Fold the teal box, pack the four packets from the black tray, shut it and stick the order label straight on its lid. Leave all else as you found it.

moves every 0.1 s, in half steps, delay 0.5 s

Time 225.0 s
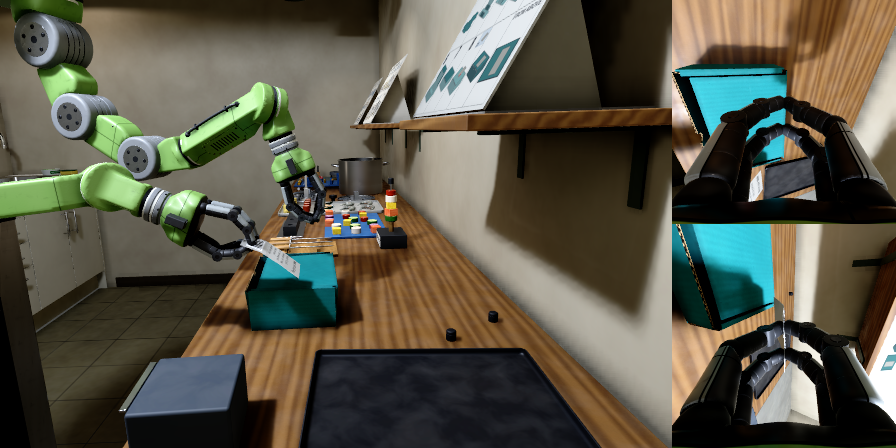C512 R461544440591542505542409503000t518495645i518506646m482506646r482495645e328517423 L484545489534594500594466506000t518505647i518494647m482493646r482504646e392511502

hold
hold
hold
R498500497
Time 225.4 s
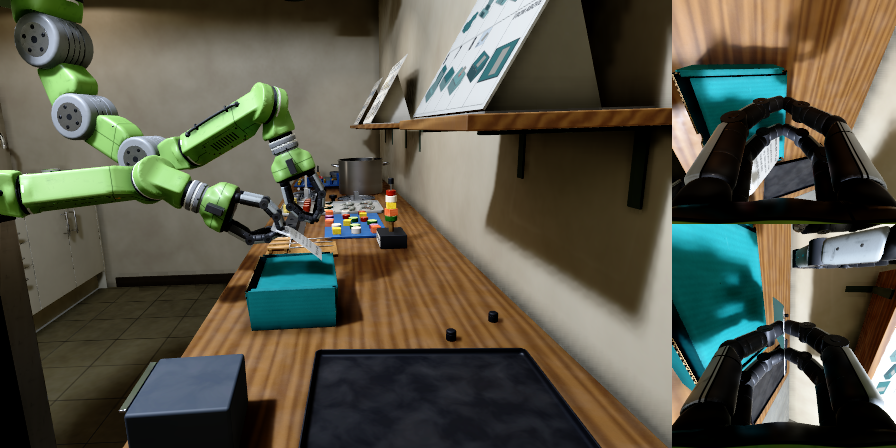C512 R470543463591541505541409503000t518495645i518506646m482506646r482495645e340514432 L485545489534594500594466506000t518504646i518494647m482494646r482503646e392511502

R498500494 L497498500
hold
L496496498
hold
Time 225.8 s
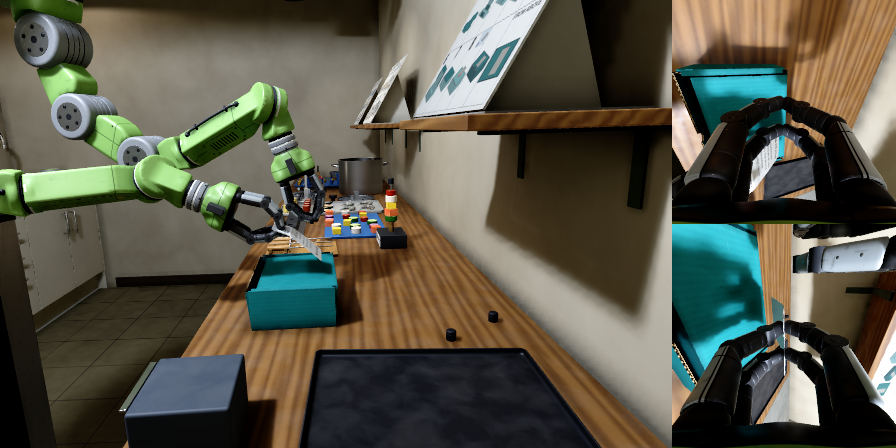C512 R469543463591541505541409503000t518495645i518506646m482506646r482495645e340515432 L484545488534594500594466506000t518504646i518494647m482494646r482503646e392511502

hold
R504518505 L509504457500500516500
R509538508 L519510415500500528500
R508544507 L519516403499502524500
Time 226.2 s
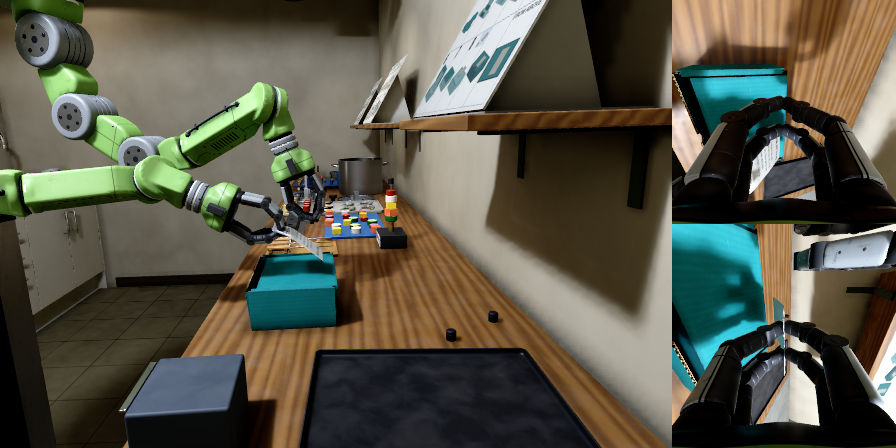C512 R470544462591542505541409503000t518495645i518506646m482506646r482495645e340515432 L484545489534594500594466506000t518504646i518494647m482494646r482503646e392511502

R502538503 L509530416498502514500
R492528503500500503500 L500538433499500506500
R487518503 L497538451
R483518501500500503500 L494538474
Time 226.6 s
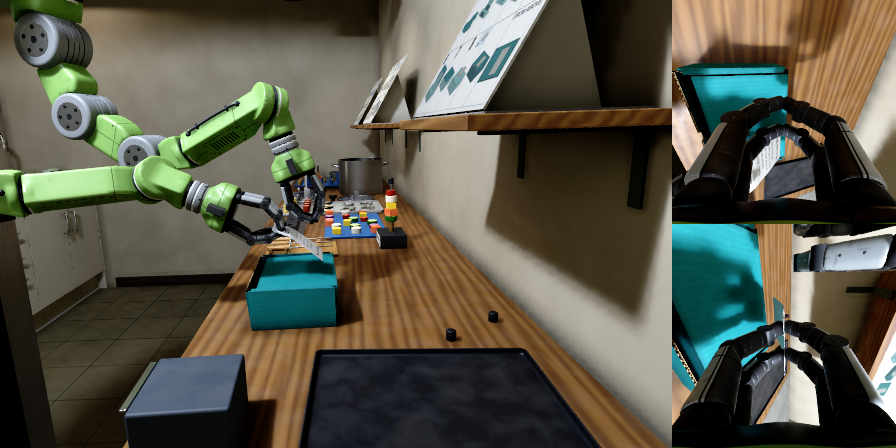C512 R470545462591541505541409503000t518495645i518506646m482506646r482495645e340515432 L485545486530595500595470506000t518504646i518494647m482494646r482503646e395509501

R486520498500500503500 L497536490
R492520499501500504500 L499534498
R494518499501500504500 L499530498
L499524498
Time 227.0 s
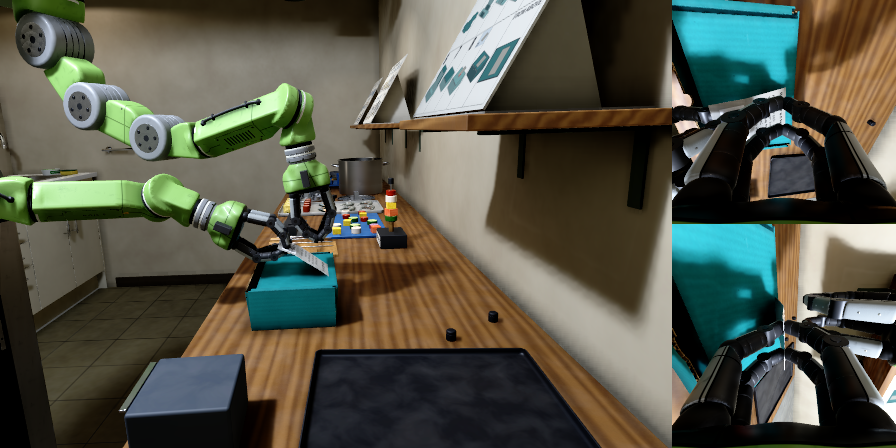C512 R471554464590543505543410503000t518495645i518506646m482506646r482495645e342516433 L488553467517599500598483506000t518504646i518494647m482494646r482503646e404500491

R496502498 L499520498
L499518498
L499518498500500500500
L499508498
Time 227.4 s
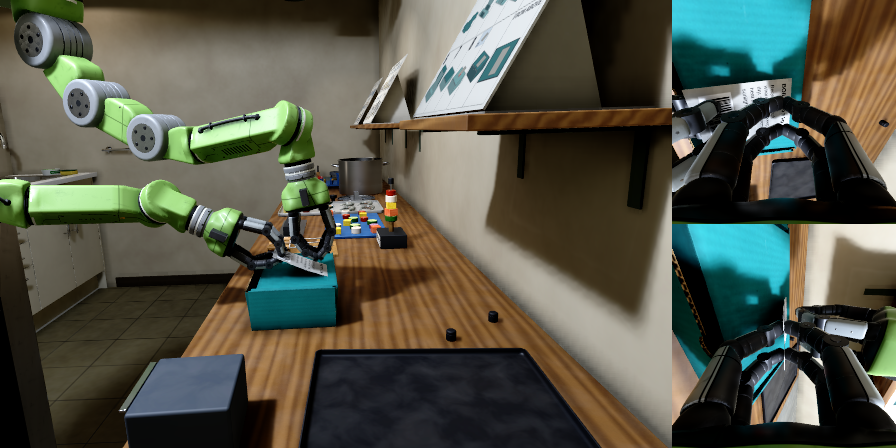C512 R469557464589544505544410503000t518495645i518506646m482506646r482495645e342517433 L488559465517599500598483506000t518504646i518494647m482494646r482503646e404500490

hold
hold
hold
hold
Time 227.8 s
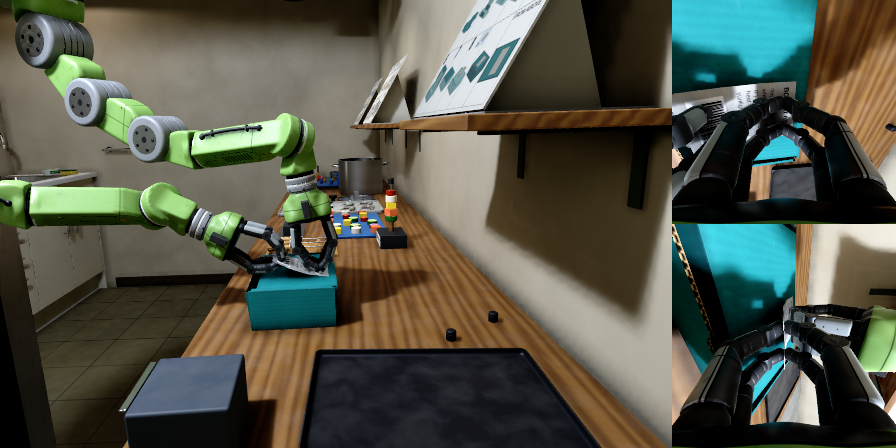C512 R469559464589546505545411503000t518495645i518506646m482506646r482495645e342517433 L488565465517599500598483506000t518504646i518494647m482494646r482503646e404501490

hold
R497496500
hold
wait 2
Rt500506498i500490496m500490496r500508497
